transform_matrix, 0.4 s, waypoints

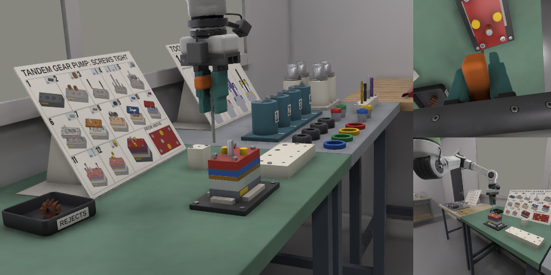R 688 -207 1022, 0 0 -100, -86 51 0, 21. Base. Camera 612 724 1169, 10 -97 -21, -99 -8 -6
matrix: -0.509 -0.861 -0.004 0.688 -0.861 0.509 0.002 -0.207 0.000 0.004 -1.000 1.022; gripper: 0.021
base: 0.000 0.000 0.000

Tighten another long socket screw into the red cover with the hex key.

matrix: -0.487 -0.874 -0.003 0.688 -0.874 0.487 0.001 -0.206 0.000 0.003 -1.000 1.020; gripper: 0.000
